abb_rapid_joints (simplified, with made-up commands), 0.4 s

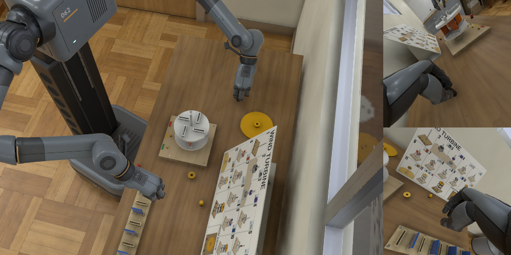R joints 14 73 -43 119 31 -45 51, 535 -275 157, 3 0 -100, 98 19 3, 11, tips 17 33 124, 25 61 124, 6 61 125, -13 40 66. L joints 21 50 -34 84 87 -55 -59, 549 260 44, 2 -3 -100, -37 93 -4, 8, tips 16 -34 123, 24 -58 125, 6 -59 124, -13 -41 63. Torso joints 756. Base. Camera 904 -566 1337, -29 40 -87, 84 55 -2
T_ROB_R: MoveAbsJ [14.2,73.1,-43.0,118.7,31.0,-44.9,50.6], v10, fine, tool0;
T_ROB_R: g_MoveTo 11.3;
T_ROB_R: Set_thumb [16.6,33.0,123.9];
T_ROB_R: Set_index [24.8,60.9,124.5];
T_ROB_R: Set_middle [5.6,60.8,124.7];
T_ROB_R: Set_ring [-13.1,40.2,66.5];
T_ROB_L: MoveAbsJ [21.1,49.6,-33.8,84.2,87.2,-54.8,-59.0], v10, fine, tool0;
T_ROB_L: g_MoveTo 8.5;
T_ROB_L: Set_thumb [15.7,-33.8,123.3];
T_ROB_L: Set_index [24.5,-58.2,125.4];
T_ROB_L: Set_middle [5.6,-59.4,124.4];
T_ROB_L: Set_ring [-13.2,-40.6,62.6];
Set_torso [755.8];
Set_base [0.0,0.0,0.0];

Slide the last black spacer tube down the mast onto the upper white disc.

T_ROB_R: MoveAbsJ [14.2,73.1,-43.0,118.6,31.0,-44.8,50.5], v10, fine, tool0;
T_ROB_R: g_MoveTo 11.6;
T_ROB_R: Set_thumb [16.7,33.0,123.9];
T_ROB_R: Set_index [24.7,61.5,124.4];
T_ROB_R: Set_middle [5.6,60.7,124.7];
T_ROB_R: Set_ring [-13.2,40.0,66.2];
T_ROB_L: MoveAbsJ [20.8,53.2,-32.9,95.3,84.4,-56.3,-48.6], v150, fine, tool0;
T_ROB_L: g_MoveTo 0.0;
T_ROB_L: Set_thumb [18.4,-48.5,118.8];
T_ROB_L: Set_index [23.5,-49.5,122.5];
T_ROB_L: Set_middle [5.6,-53.5,121.8];
T_ROB_L: Set_ring [-13.3,-40.6,58.1];
